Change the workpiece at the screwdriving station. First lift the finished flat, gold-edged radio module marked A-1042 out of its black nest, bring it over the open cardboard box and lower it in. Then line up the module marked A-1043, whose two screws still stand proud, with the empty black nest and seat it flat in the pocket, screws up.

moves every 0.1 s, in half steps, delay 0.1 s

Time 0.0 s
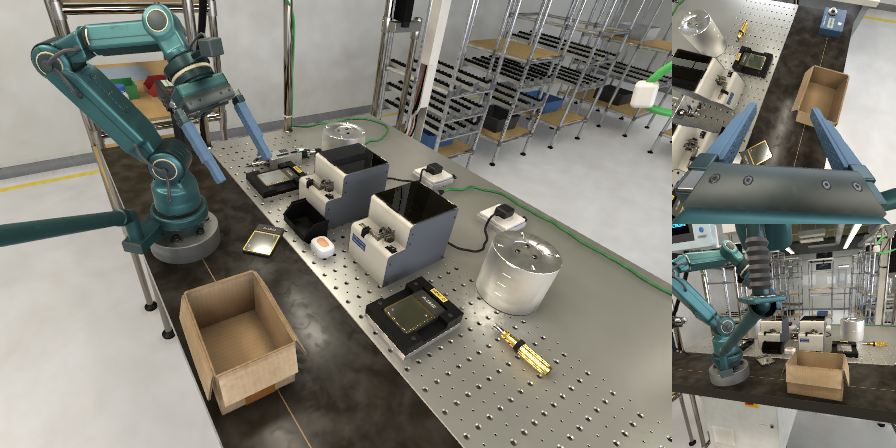C536 R472578383553575461432510427080

hold
R513506495497498500500
R532516489490496499500
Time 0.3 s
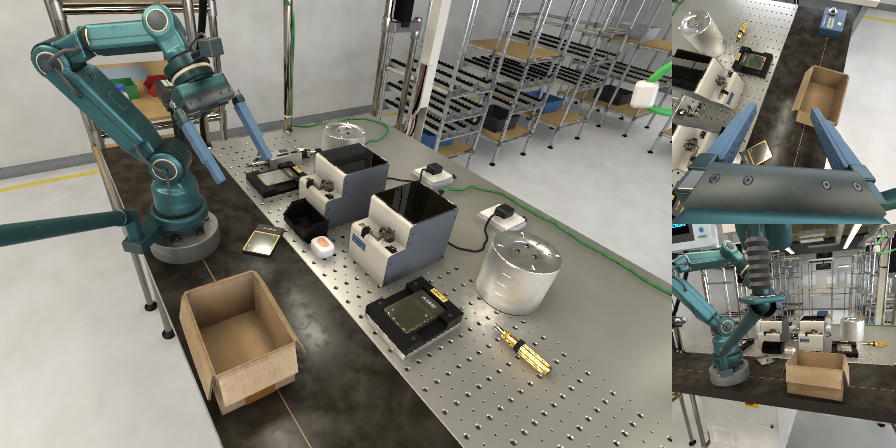C536 R473578383553575461432510427080

R560530479480490501500
R588544472473484500500
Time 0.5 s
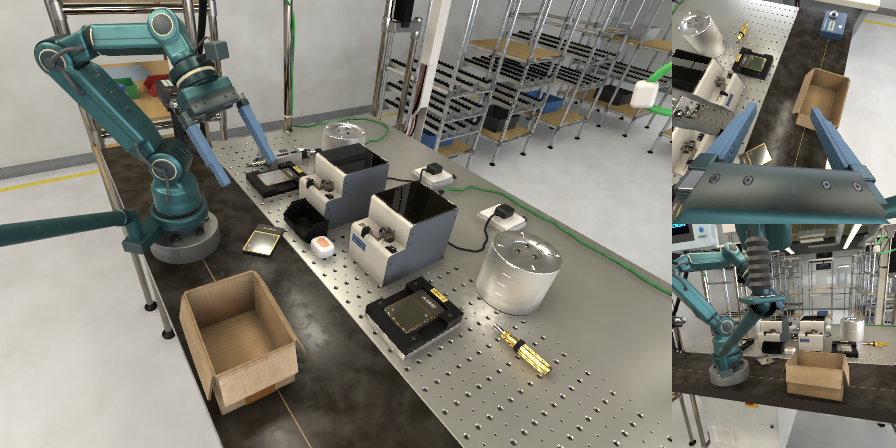C536 R477580382554574459433507426080

R607556465472476501500
R617562466472468501500
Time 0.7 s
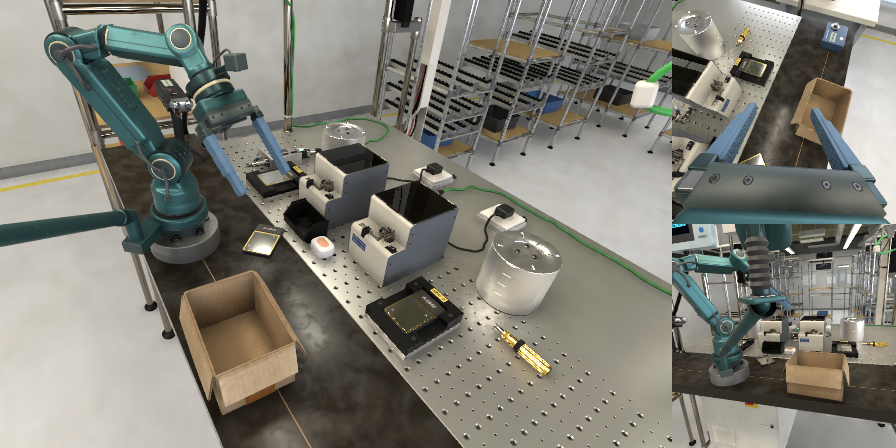C536 R485584379556570455437500422080

R612562469477464501500
R599558477485462502500
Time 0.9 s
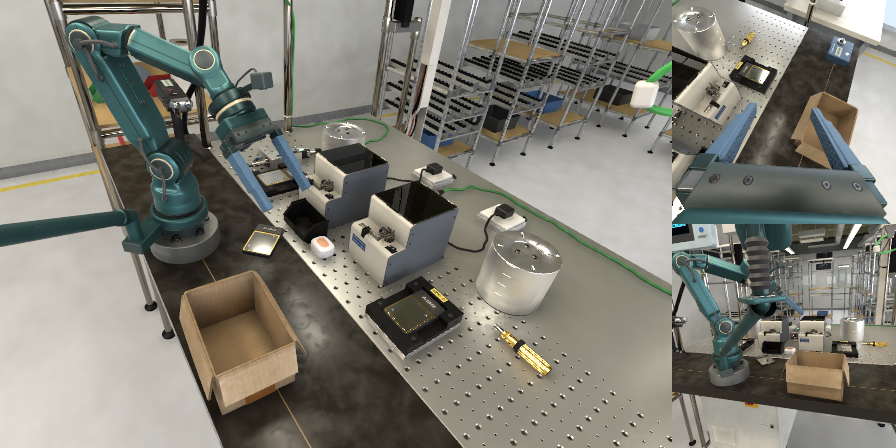C536 R495589376559567455445493417080

R588552480490462502500
R587550482494460503500
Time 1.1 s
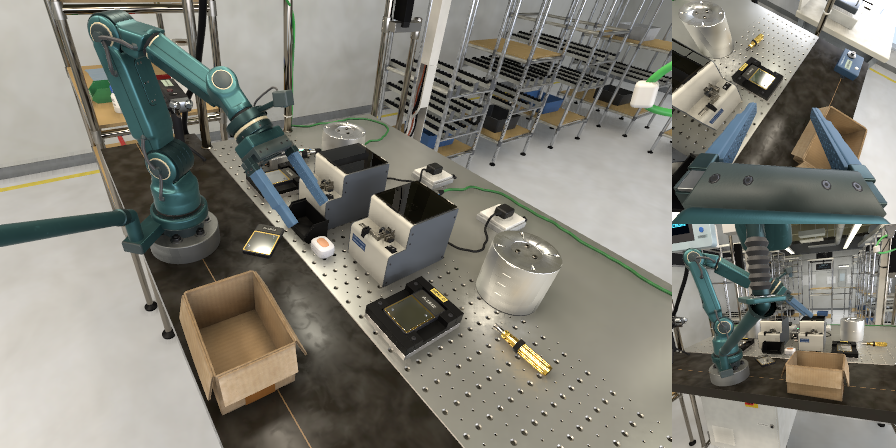C536 R502593374563566460454490412080

R590552481497456503500
R591552480501452501500
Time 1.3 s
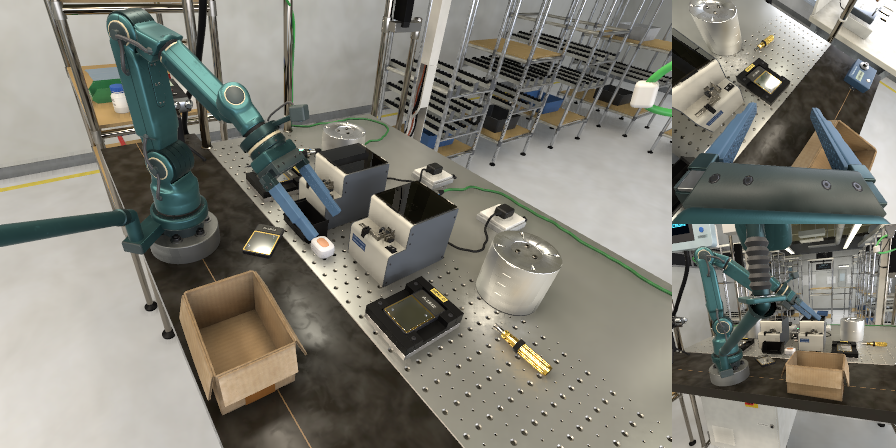C536 R509598372566567467465489407080

R587550479504450501500
R580548481507448501500
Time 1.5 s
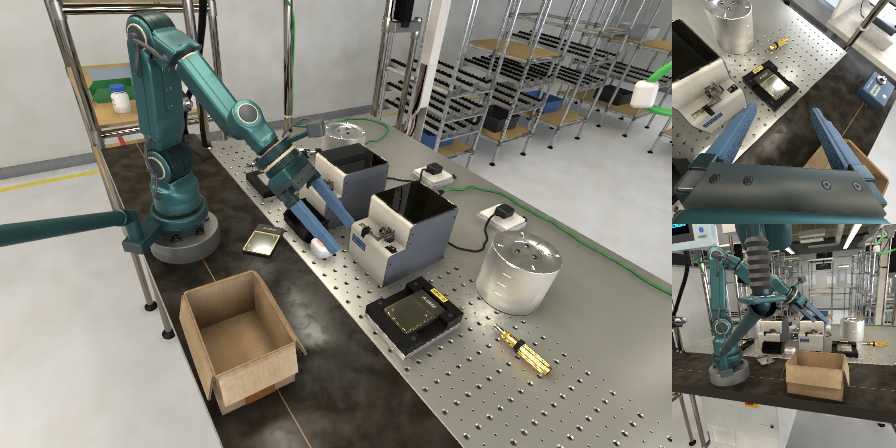C536 R517602371570567476478489403080

R574546484509448502500
R569546484509448502500
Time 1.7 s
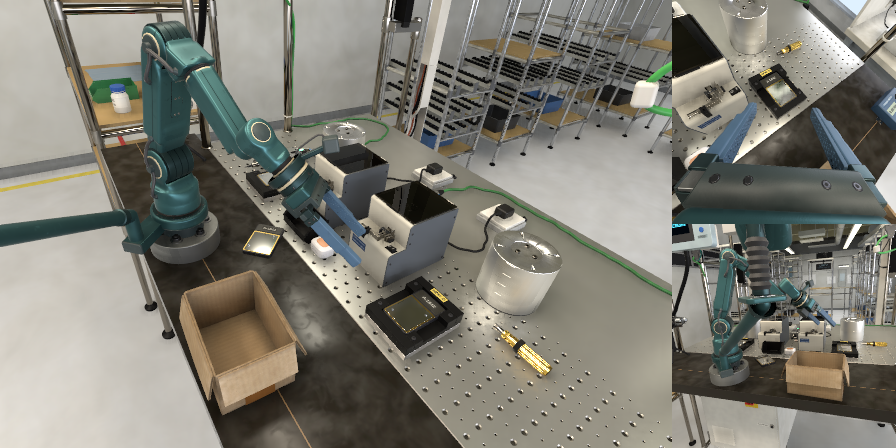C536 R523606369572568488492491401080

R566544484507450501500
R563546484506450500500
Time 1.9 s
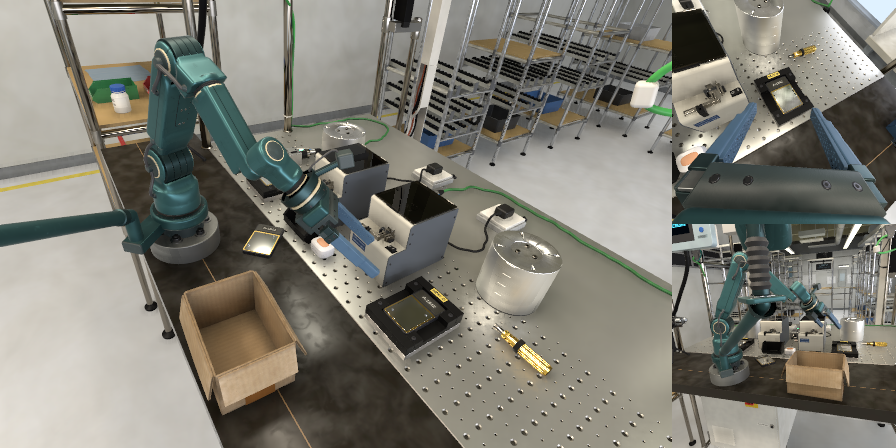C536 R528608369572569498503493400080

R562546486506450500500
R557544484503452500500
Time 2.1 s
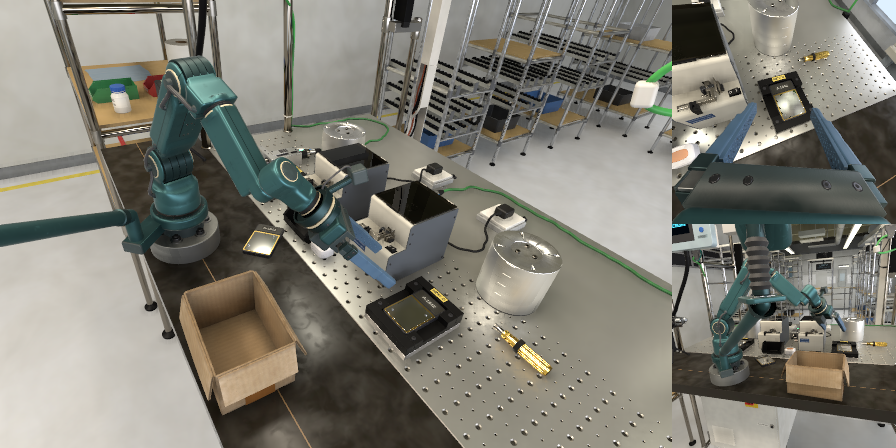C536 R534613367571569512521496402080

R553542486500456500500
R547540486499460499500
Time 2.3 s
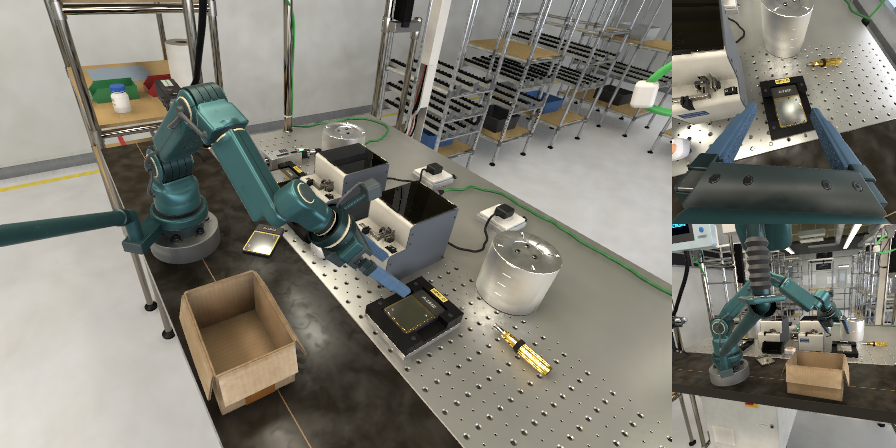C536 R539616366569569522534496406080

R543538491497466497500
R534534493494472497500
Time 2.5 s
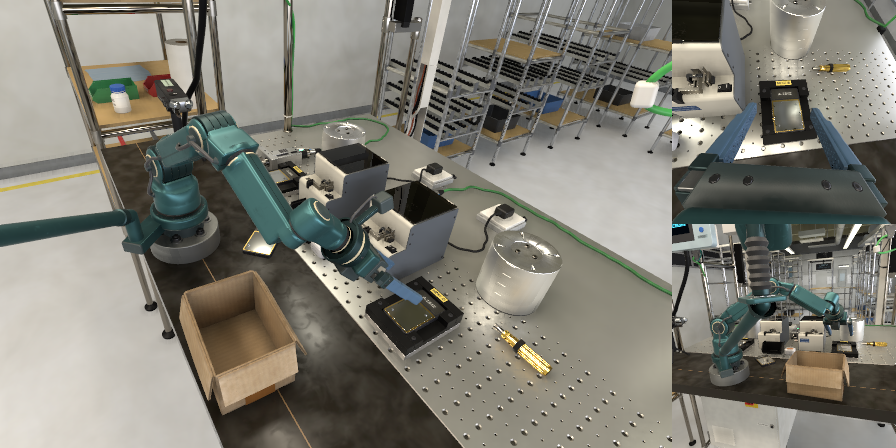C536 R543620365567569529544496410080

R525528496494480497500
R515518498494488497500
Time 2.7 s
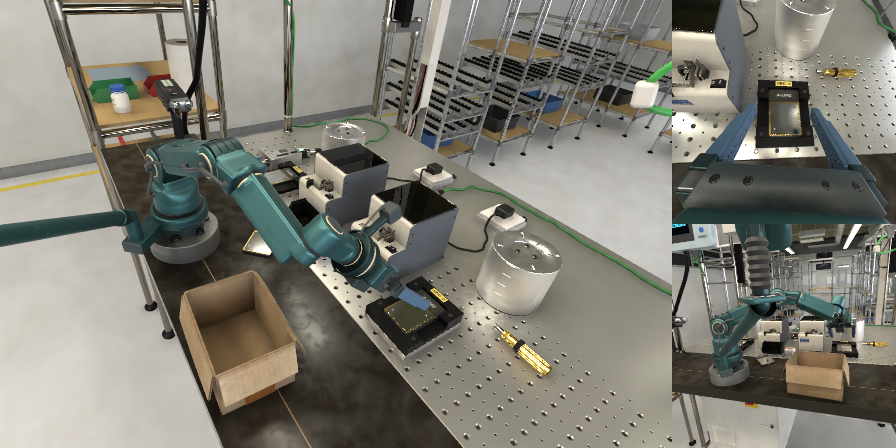C536 R545622365565569532550494413080

hold
R504504498499498499500
